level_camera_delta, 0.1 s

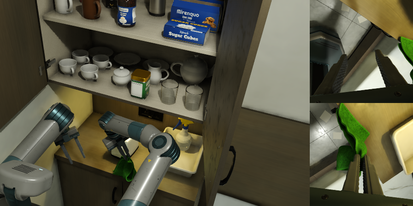R -63 1102 1105, 33 94 12, 79 -34 52, 8. L -329 1208 1177, 41 87 -27, 87 -28 41, 60. Camera 1313, 4 57 82, 100 -7 0

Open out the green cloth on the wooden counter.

R485474493492479502499 L517513491484479497500
